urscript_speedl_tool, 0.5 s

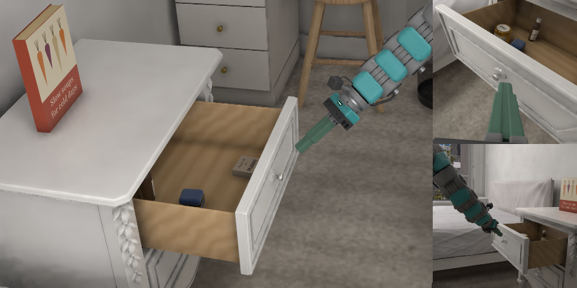R 110 941 1334, -78 59 -22, -31 -5 95, 0. Camera 1072, -5 57 82, 100 9 0

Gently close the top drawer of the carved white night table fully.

speedl(in_tool([-0.088, 0.016, 0.076, -0.20, -0.24, 0.30]), a=5)
rq_move(250)
